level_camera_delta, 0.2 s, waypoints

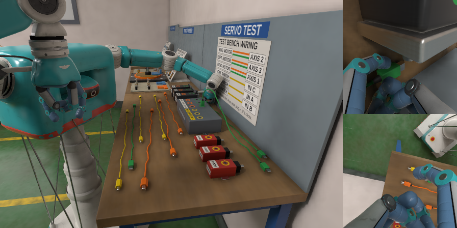R -220 169 372, 0 100 0, 38 0 93, 0, tips 0 26 79, 32 0 123, 0 32 123, 15 0 92. L 226 412 1204, -6 74 67, -77 -46 44, 0, tips 0 -26 79, 25 0 123, 0 -25 123, 15 0 93. Base. Camera 1256, 0 39 92, 100 0 0

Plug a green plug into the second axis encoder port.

R500500500500500500500t500497506i500500500m500500500r503500492 L501501500t500502506i500500500m500500500r503500491 B500500500
